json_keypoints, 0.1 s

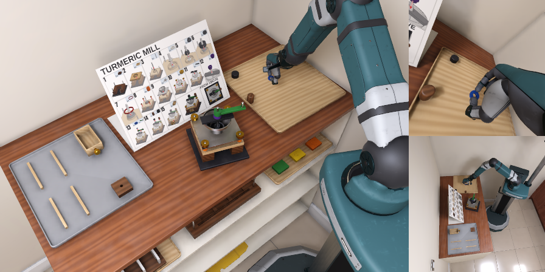R 82 -615 77, 1 0 -100, 0 -100 0, 9, tips 18 28 107, 18 59 109, 6 44 65. Base. Camera 485 351 1029, -10 -61 -78, -99 17 -1
{"arm": {"points": [81.3, -615.3, 196.9, 82.2, -600.6, 76.9, 82.3, -629.3, 76.8], "thumb": [17.8, 27.9, 106.8], "index": [18.3, 58.8, 108.6], "middle": [6.3, 44.5, 64.6]}, "base": [0.0, 0.0, 0.000]}

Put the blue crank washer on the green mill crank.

{"arm": {"points": [102.6, -598.7, 225.7, 104.8, -588.1, 105.8, 105.1, -608.1, 105.7], "thumb": [17.1, 30.3, 105.5], "index": [19.2, 53.7, 106.2], "middle": [6.3, 44.5, 64.5]}}
